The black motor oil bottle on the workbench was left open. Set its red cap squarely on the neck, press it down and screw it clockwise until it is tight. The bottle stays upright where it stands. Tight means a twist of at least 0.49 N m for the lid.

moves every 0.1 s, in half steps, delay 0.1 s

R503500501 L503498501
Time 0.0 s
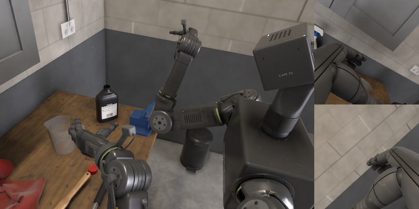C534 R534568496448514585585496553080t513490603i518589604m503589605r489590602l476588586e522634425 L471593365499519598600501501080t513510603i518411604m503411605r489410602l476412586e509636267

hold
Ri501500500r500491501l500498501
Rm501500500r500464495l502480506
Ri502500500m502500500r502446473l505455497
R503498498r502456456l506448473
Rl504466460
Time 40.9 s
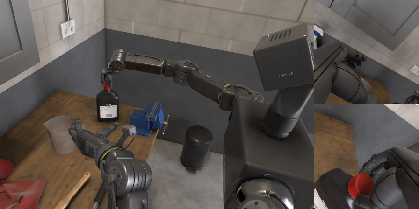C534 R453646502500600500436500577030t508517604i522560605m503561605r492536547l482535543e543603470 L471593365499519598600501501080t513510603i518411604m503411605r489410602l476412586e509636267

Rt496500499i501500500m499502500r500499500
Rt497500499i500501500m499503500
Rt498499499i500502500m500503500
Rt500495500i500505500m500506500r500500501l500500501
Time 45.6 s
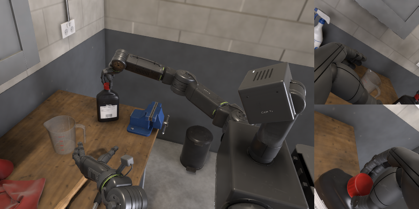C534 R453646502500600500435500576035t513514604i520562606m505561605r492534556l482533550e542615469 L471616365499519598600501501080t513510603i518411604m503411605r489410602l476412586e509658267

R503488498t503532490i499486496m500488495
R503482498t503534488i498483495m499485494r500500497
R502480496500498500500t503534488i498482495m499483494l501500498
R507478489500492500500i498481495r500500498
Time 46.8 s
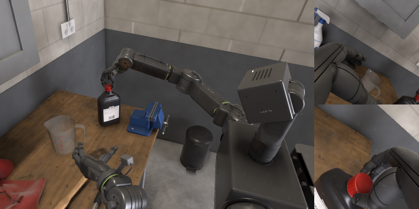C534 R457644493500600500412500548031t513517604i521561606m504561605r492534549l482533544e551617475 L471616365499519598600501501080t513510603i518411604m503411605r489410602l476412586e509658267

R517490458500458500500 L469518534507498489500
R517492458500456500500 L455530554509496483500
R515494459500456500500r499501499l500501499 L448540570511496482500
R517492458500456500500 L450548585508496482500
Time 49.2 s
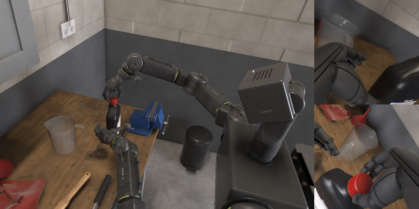C534 R465646470500600500406500465031t512518604i521561605m504561605r491535547l482535543e558621479 L465668446502534594600500498080t513510603i518411604m503410605r489410602l476412586e507665332

hold
hold
Rt504533487i497481494m501483493r500501500 L501496495
hold
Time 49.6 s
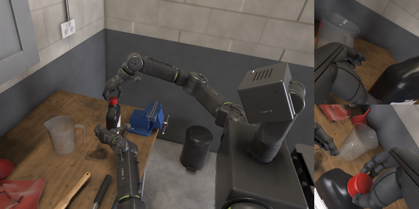C534 R465646470500600500406500465031t513518604i521561605m504561605r491535547l482535543e558621479 L465668446502534594600500498080t513510603i518411604m503410605r489410602l476412586e507665332

L501496495
hold
hold
L505502520t500497501i500502501m500501500r500503500l500502501e497480523
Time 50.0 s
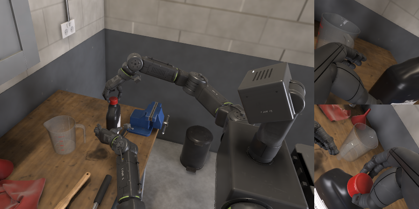C534 R465646470500600500406500465031t513517604i521561605m505561605r491536547l482535543e558621479 L465668446502534594600500498080t513510603i518411604m503410605r489410602l476412586e506665332

L504506544t500486503i500507502m500504500e497462546
L505510564t500496501i500502501m500501500e500448567
L503510570t500501500m500502500e506444575
L503510561e512448569
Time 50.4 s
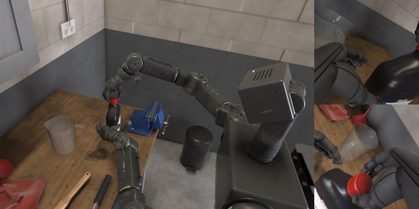C534 R465646470500600500406500465031t513517604i521561605m505561605r491536547l482535543e558621479 L466670456502534594600500497078t513504605i518414605m503413605r490413602l476414587e506658341

L503506545e514456559
L502502524
hold
hold
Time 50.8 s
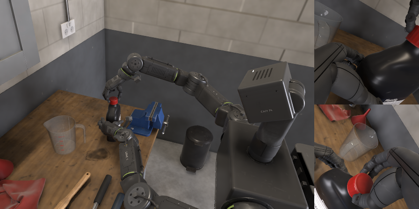C534 R465646470500600500406500465031t513517604i521561605m505561605r491536547l482535543e558621479 L466671462502534594600500498080t513508604i518414605m503413605r490413602l476414587e508653347

Lt500499500i500502500m500503500r500503500
Lt500496500i500504500m500505500r500505500l500501501
Li500505500m500505500r500505500
Li500505500m500505500r500505500
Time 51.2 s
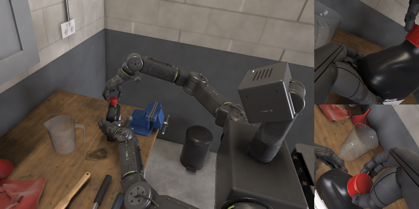C534 R465646470500600500406500465031t513517604i521561605m505561605r491536547l482535543e558621479 L466671462502534594600500498075t513505604i518418605m503418605r490417602l476415587e508653348

Li500505500m500505500r500505500l500503501
Li500505500m500505500r500505500l500504502
Lt500505499i500505500m500505500r500505500l500502501
Li500505500m500505500r500505500l500501501
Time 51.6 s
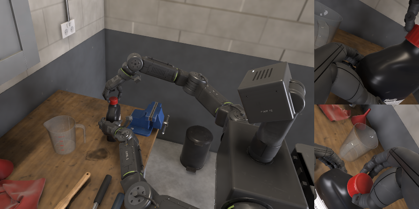C534 R465646470500600500406500465031t513517604i521561605m505561605r491536547l482535543e558621479 L466671462502534594600500498067t513504605i518424605m504424605r490423602l476418589e508653348

Li500505500m500505500r500505500l500502501
Li500505500m500505500r500505500l500503501
Li500505500m500505500r500505500l500504502
Li500501500m500502500r500505500
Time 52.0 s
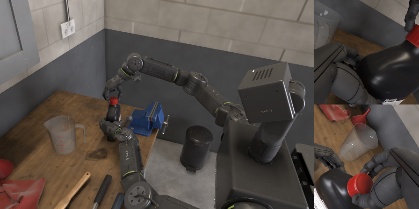C534 R465646470500600500406500465031t513517604i521561605m505561605r491536547l482535543e558621479 L465671462502534594600500498067t513508604i518429605m504429605r490429602l476421590e508653348

Rt505534487i497481494m500484494 Lt500489503i500504500r500504500l500507502
Lt501476503i500510499m500504499l501510501
Lt501464501i500517498m500508499
Lt501467498i499517498m500509499
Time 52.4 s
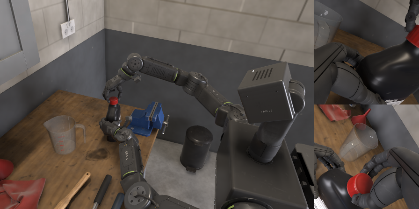C534 R465646470500600500406500465031t513517605i521561605m506561605r491536547l482535543e558621479 L465671462502534594600500498051t513494607i518431605m504430605r490433602l477431592e508653348

Lt501471496i499519497m500510498r500505499l500502500
hold
Lt502473496
hold
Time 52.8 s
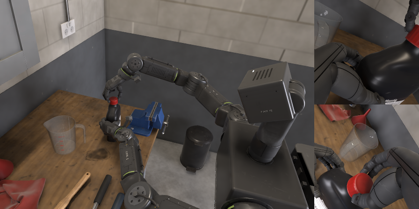C534 R465646470500600500406500465031t513517605i521561605m506561605r491536547l482535543e558621479 L465671462502534594600500498050t513494606i517431605m503430605r489434602l477433592e508653348

Lt502472496
hold
R502498496498502501500
R502498496498514501500
